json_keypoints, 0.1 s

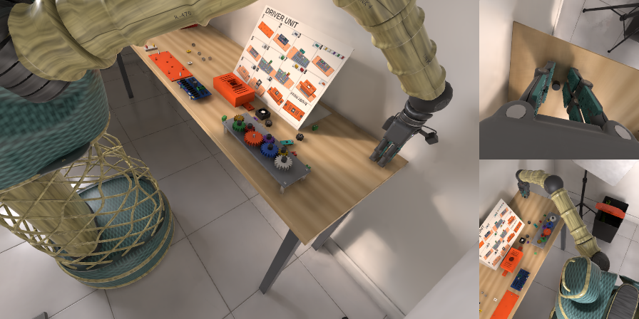R 836 -658 22, 0 0 -100, -100 -5 0, 26. Base. Camera 128 -789 568, 42 50 -75, 81 -58 7
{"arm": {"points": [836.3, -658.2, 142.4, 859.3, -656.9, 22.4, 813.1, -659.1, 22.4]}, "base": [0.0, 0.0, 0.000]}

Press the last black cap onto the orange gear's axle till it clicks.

{"arm": {"points": [836.2, -658.4, 142.0, 846.1, -657.8, 22.0, 826.2, -658.7, 22.1]}, "base": [0.0, 0.1, 0.000]}
